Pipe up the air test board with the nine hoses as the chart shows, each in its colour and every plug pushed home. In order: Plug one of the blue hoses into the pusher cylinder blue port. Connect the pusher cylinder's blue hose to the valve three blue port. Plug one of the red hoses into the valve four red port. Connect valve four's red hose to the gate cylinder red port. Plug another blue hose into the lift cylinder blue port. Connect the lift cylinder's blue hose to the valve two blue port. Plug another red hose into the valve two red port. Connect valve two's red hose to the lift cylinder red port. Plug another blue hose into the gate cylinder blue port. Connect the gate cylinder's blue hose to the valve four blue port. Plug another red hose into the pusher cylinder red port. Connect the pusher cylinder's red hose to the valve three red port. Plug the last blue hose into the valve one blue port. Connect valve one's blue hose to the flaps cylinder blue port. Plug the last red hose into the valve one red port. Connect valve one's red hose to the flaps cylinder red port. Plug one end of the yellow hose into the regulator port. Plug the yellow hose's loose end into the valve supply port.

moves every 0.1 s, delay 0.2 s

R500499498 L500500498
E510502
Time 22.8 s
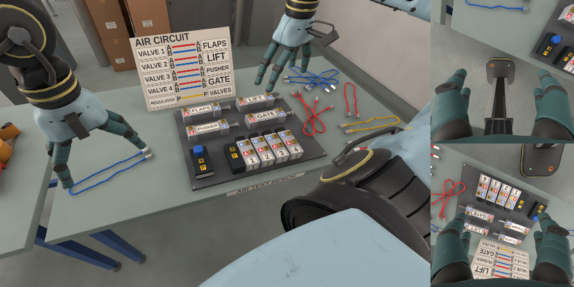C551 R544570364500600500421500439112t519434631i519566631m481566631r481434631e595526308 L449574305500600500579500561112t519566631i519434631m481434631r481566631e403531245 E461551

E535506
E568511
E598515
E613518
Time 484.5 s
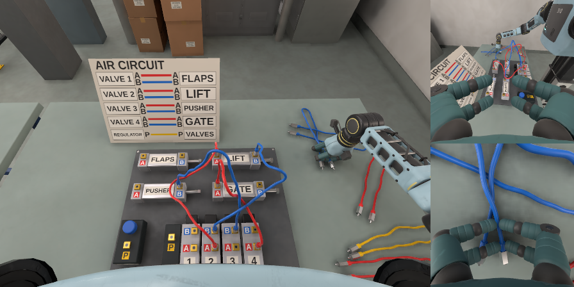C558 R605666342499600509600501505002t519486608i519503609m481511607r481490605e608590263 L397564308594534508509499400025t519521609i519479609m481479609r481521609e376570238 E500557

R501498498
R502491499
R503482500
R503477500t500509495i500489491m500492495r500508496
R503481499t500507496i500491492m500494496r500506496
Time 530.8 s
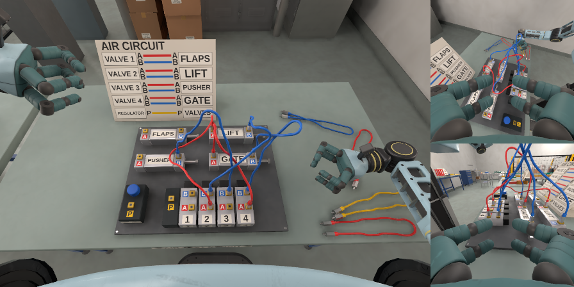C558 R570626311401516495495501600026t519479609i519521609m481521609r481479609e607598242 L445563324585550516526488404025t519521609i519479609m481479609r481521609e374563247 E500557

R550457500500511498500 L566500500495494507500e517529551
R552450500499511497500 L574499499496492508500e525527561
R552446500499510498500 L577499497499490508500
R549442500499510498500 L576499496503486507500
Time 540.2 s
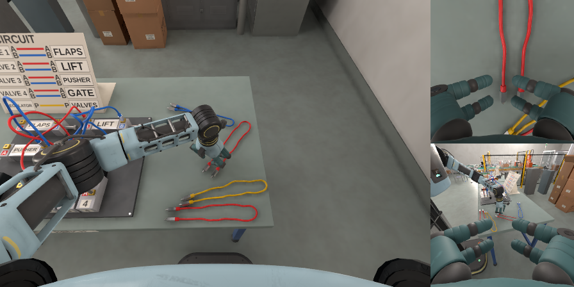C558 R616573311406526524525500597026t519479609i519521609m481521609r481479609e623571235 L497658337505600507582500442025t519521609i519479609m481479609r481521609e430588294 E500557

L499513501
L497509502
L495505503
L493503504
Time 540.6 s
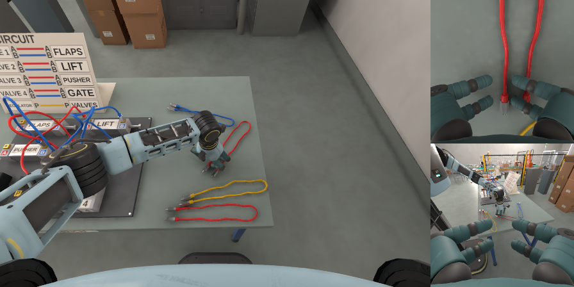C558 R616573311406526524525500597026t519479609i519521609m481521609r481479609e623571235 L497664338505600507582500442025t519521609i519479609m481479609r481521609e433590293 E500557

L492502503
L494503502
L497504501
hold
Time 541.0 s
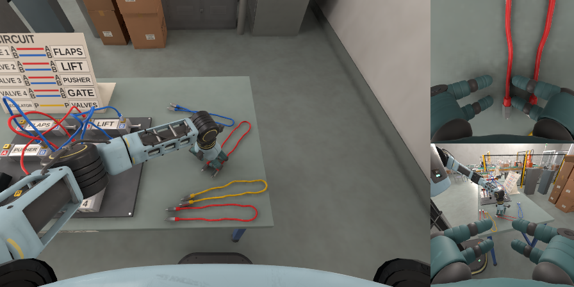C558 R616573311406526524525500597026t519479609i519521609m481521609r481479609e623571235 L495665340505600507582500442025t519521609i519479609m481479609r481521609e433590293 E500557

Lr500500501
Lm500500501
Lm500500502
Lm500499502r500500502
hold
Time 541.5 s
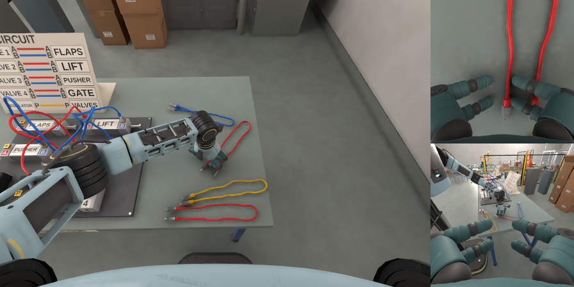C558 R616573311406526524525500597026t519479609i519521609m481521609r481479609e623571236 L495666340505600507582500442025t519521609i519479609m481479608r481521608e433590293 E500557

L499503499t500495500i500505500m500504501r500496501
hold
L499504499t500495500i500505500m500504501r500496501
Lt500495500i500505500m500504501r500496501
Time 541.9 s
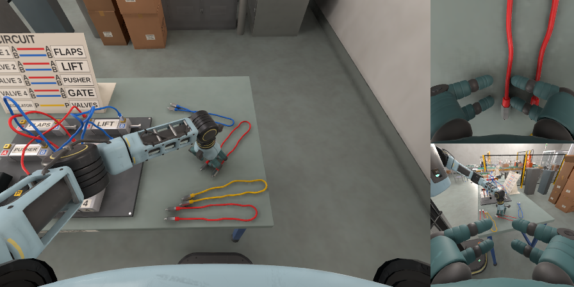C558 R616573311406526524525500597026t519479609i519521609m481521609r481479609e623571236 L495666340505600507582500442021t519518609i519481609m481481608r481519608e433590293 E500557

Lt500495500i500505500m500504501r500496501
Lt500495500i500505500r500497502
Lt500495500i500505500m500503502r500497502
Lt500495500i500505500m500498502r500499502
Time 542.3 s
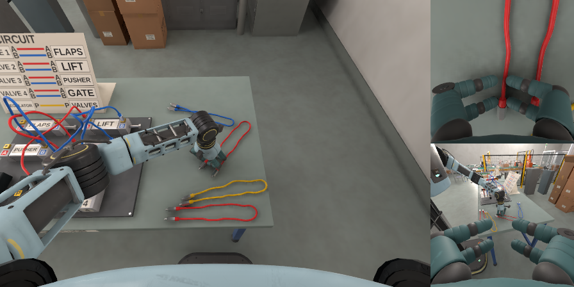C558 R616573311406526524525500597026t519479609i519521609m481521609r481479609e623571236 L495666340505600507582500442009t519512609i519487609m481487607r481514607e433590293 E500557

L498503499t500495500i500505500r500502502
Lt500495500i500505500
Lt500494500i500506500
Lt500498498i500503498m500501501r500499501
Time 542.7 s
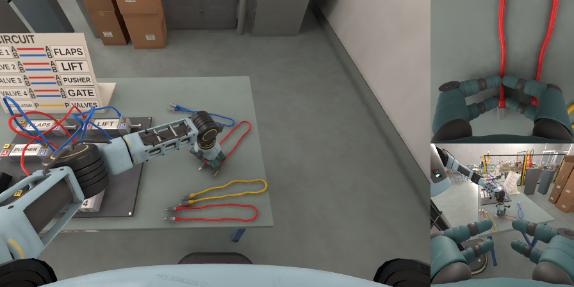C558 R616573311406526524525500597026t519479609i519521609m481521609r481479609e623571236 L495666340505600507582500442000t519507610i519492610m481487607r481512607e433590293 E500557

Lt500494495i500509493m500507497r500493497
Lt500491491i500514487m500512492r500488492
Lt500489491i500515487m500513492r500488492
hold
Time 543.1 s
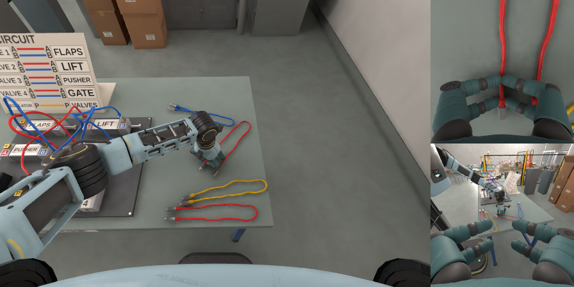C558 R616573311406526524525500597026t519479609i519521609m481521609r481479609e623571236 L495666340505600507582500442000t519506610i519492610m481489607r481511607e433590293 E500557

hold
hold
L499497499
L499491499
L499482499m500511492
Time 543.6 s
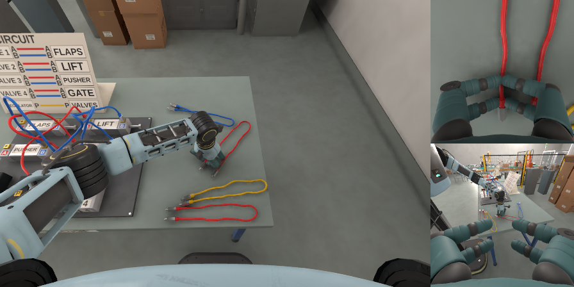C558 R616573311406526524525500597026t519479609i519521609m481521609r481479609e623571235 L495666340505600507582500442000t519506610i519493609m481489607r481510607e433590293 E500557

L499477499
L499481498e495492505
hold
hold
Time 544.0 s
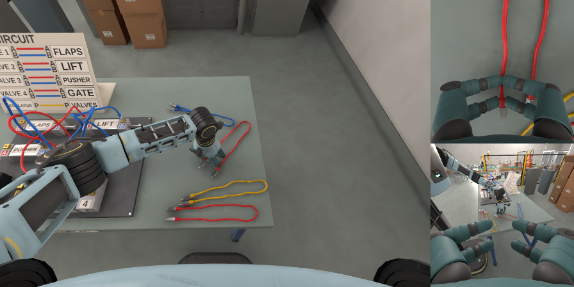C558 R616573311406526524525500597026t519479609i519521609m481521609r481479609e623571235 L495660340505600507582500442000t519506610i519493609m481489607r481510607e431589293 E500557

hold
hold
hold
L501481502501500499500
L504461504503500498500
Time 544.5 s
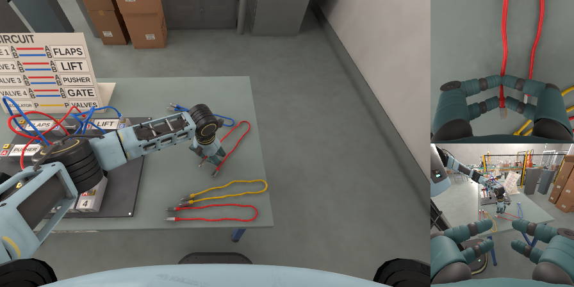C558 R616573311406526524525500597026t519479609i519521609m481521609r481479609e623571235 L495659340505600507582500442000t519506610i519493609m481489607r481510607e430587294 E500557

L505440506505500496500
L506428506506500495500e487477510
L506422506508500495500e487474511
L507419505509500495500e490473511
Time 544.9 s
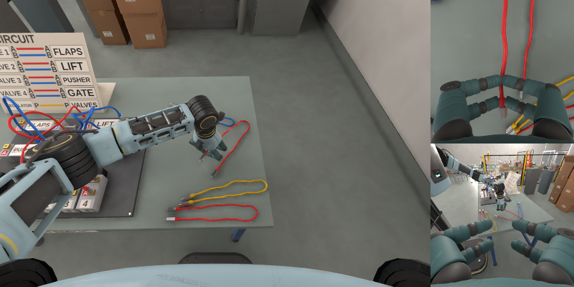C558 R616573311406526524525500597026t519479609i519521609m481521609r481479609e623571235 L497648341507599510582500442000t519506610i519493609m481489607r481510607e428585295 E500557

L507419505510500494500e492474510
L507418505510500494500e495473510
L506419505511500493500e496473509
L506419505513500493500e498472509
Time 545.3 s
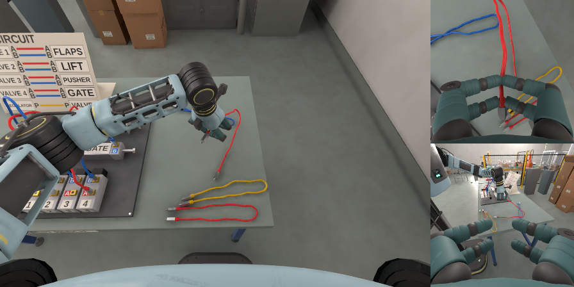C558 R616573311406526524525500597026t519479609i519521609m481521609r481479609e623571235 L499621344514597520582501442000t519506610i519493610m481489607r481510607e423576299 E500557

L506419505514499493500e499471508
L506418505514499492500
L505418505514499492500
L504419504514499491500
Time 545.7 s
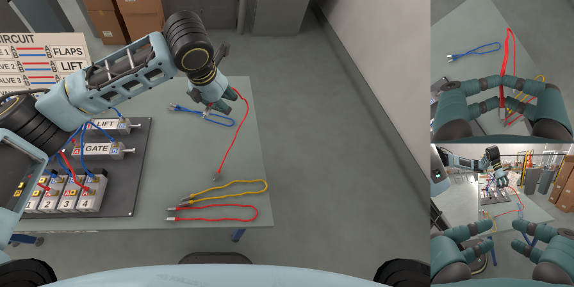C558 R616573311406526524525500597026t519479609i519521609m481521609r481479609e623571235 L502593346521591534582502443000t519506610i519492610m481489607r481510607e422566302 E500557

L502419503515499491500
L500419502515499491500e503468504
L498419500515499491500e501466502
L496419499515499491500
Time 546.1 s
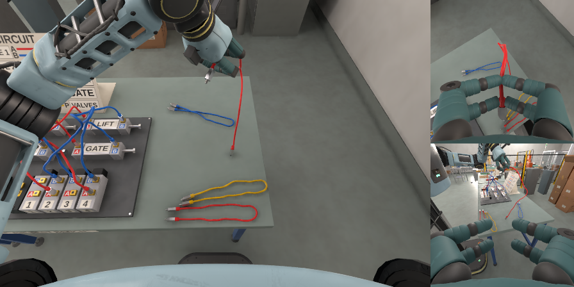C558 R616573311406526524525500597026t519479609i519521609m481521609r481479609e623571235 L504565348530582549583503444000t519506610i519492610m481489607r481510607e422557304 E500557

L493419497515499490500
L490421496515499490500
L485421495515498490500
L481422494515498491500e494471494
